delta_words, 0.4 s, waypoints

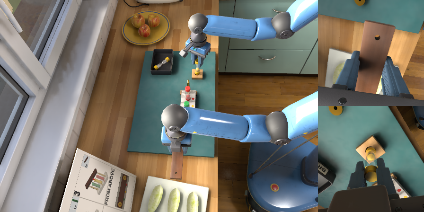R 68 957 809, 0 100 0, 82 0 -57, 21. L -32 903 377, 0 100 0, 99 0 -11, 37. Camera 1066, -9 85 52, 99 11 0

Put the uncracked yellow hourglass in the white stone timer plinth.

R left 1 up 20 near 1 close 3 L right 0 close 5
